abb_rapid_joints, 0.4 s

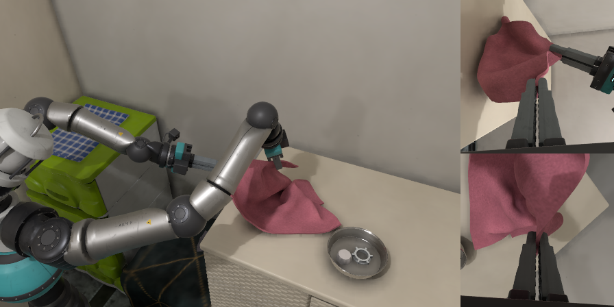R joints 113 63 -79 53 -100 98 -137, 470 -518 180, 40 -5 -92, 76 57 30, 3. L joints 124 -20 -113 77 30 -16 16, 395 -394 180, 40 -87 -30, 9 -28 95, 2. Torso joints 167. Camera -253 -767 878, 66 36 -65, 45 -89 -4
T_ROB_R: MoveAbsJ [113.1,63.4,-78.5,52.6,-99.7,98.3,-136.7], vmax, fine, tool0;
T_ROB_R: g_MoveTo 3.0;
T_ROB_L: MoveAbsJ [124.3,-19.9,-112.9,76.8,30.2,-15.7,15.8], vmax, fine, tool0;
T_ROB_L: g_MoveTo 2.5;
Set_torso [166.5];

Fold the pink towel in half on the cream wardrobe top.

T_ROB_R: MoveAbsJ [118.1,74.5,-73.6,63.1,-98.8,100.3,-121.9], vmax, fine, tool0;
T_ROB_R: g_MoveTo 0.0;
T_ROB_L: MoveAbsJ [130.5,-19.5,-113.4,75.9,16.0,-6.9,2.8], vmax, fine, tool0;
T_ROB_L: g_MoveTo 0.0;
